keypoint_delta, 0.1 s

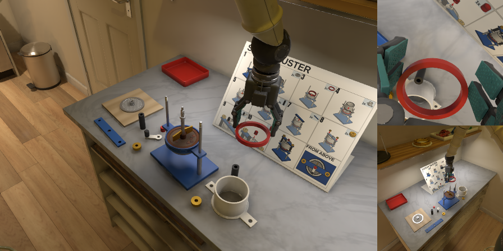R 182 526 618, 0 100 0, 94 0 -34, 88. Base. Camera 680, 0 65 76, 100 0 0

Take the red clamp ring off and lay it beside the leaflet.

R520545498515500518488499482 B500500500
